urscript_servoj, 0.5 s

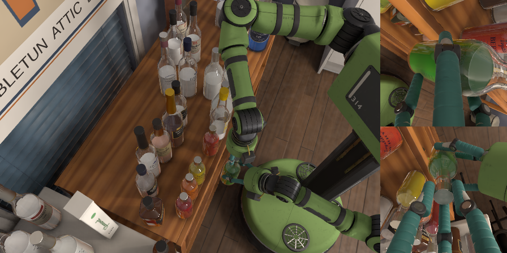R joints 99 30 -118 112 -91 65 -155, 411 -95 202, 0 0 -100, -83 56 0, 26. L joints 8 14 -47 102 -154 52 -104, 406 -86 77, 36 -63 -68, 34 -59 73, 65. Torso joints 798. Camera 682 211 1071, -17 -46 -87, -94 35 0
servoj([1.7336, 0.5154, -2.0597, 1.9613, -1.5907, 1.1404, -2.6989]) # right
rq_move(190) # right
servoj([0.1476, 0.2391, -0.8252, 1.7850, -2.6919, 0.9050, -1.8158]) # left
rq_move(92) # left
set_torso([0.798])

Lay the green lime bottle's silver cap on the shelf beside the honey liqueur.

servoj([1.8405, 0.5765, -1.9883, 1.8419, -1.4428, 1.2582, -2.7058]) # right
rq_move(255) # right
servoj([0.1459, 0.2417, -0.8245, 1.7897, -2.6911, 0.9031, -1.8157]) # left
rq_move(116) # left
